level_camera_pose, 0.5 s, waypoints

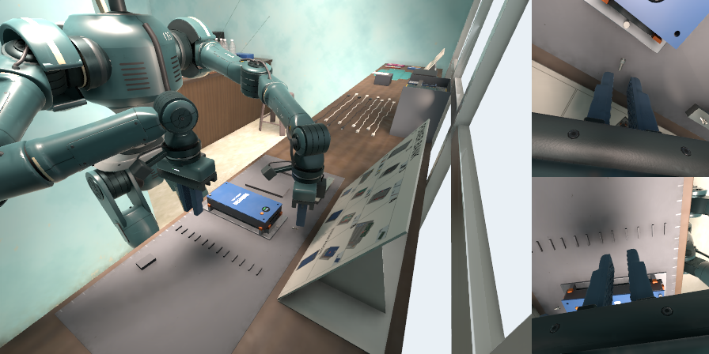R -151 354 424, 0 100 0, -89 0 45, 17. L 93 422 469, 0 100 0, 19 0 98, 17. Base. Camera 462, 1 54 84, 100 -2 0
R462589356500600500411500545017 L523606367500600500519500598017 B500500500

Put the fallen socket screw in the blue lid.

L523607367500600500526500596017
